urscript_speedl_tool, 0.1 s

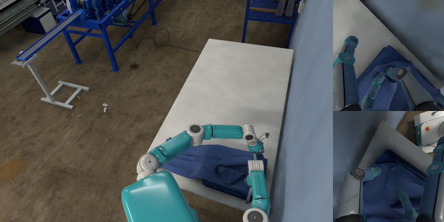R 333 1315 595, 11 99 -4, -81 11 58, 41, tips 0 -27 123, 97 0 108, 0 27 123, -92 0 112. L 411 1310 800, 41 91 -9, 82 -41 -39, 0, tips 0 -3 121, 75 0 122, 0 -16 121, -75 0 122. Base. Camera 1425, -8 74 67, 99 11 0

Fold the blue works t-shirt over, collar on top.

speedl(in_tool([0.003, 0.002, 0.023, -0.06, 0.02, 0.00]), a=5) # right
rq_move(170) # right
set_thumb([0.000, 0.000, 0.000]) # right
set_index([0.000, 0.000, 0.000]) # right
set_middle([0.000, 0.000, 0.000]) # right
set_ring([0.000, 0.000, 0.000]) # right
speedl(in_tool([0.000, 0.000, 0.000, 0.00, 0.00, 0.00]), a=5) # left
rq_move(255) # left
set_thumb([0.000, 0.000, 0.000]) # left
set_index([0.000, 0.000, 0.000]) # left
set_middle([0.000, 0.000, 0.000]) # left
set_ring([0.000, 0.000, 0.000]) # left
set_base([0.000, 0.000, 0.00])
